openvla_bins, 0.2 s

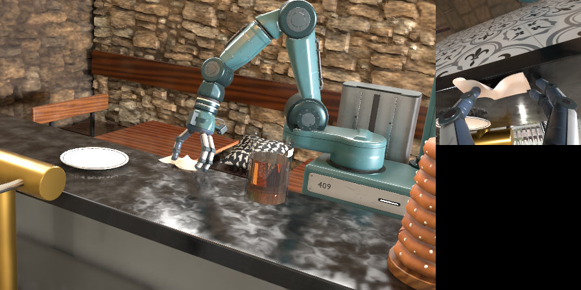R -70 39 1323, -31 95 -3, 73 21 -65, 80, tips 0 -50 121, 10 48 123, -10 40 123. Camera 435, 9 -95 -28

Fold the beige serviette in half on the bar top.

128 128 128 128 128 128 90 128 135 127 128 123 127 128 122 127
